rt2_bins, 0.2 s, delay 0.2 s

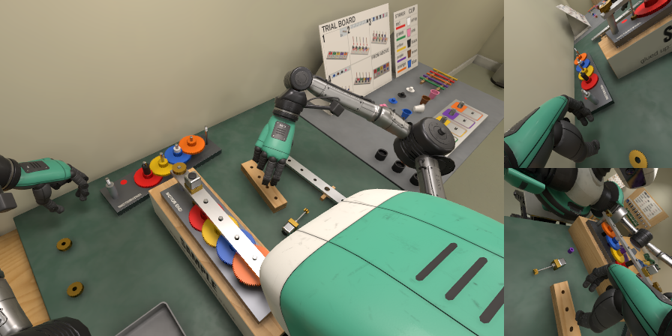R 492 -161 102, 8 7 -99, -58 82 1, 42, tips 15 18 125, 24 75 125, 7 75 125, -10 41 66, -21 39 60. L 708 249 69, 0 0 -100, -25 97 0, 33, tips 15 -22 125, 24 -70 125, 7 -71 126, -10 -40 66, -21 -39 59. Base. Camera 201 189 621, 48 -46 -75, -62 -78 8

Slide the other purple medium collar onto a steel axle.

0 119 128 126 128 126 145 144 128 128 128 128 128 128 128 128 128 128 128 128 128 128 128 128 128 128 128 128 128 167 128 128 128 128 128 128 128 128 128 128 128 128 128 128 128 128 128 128
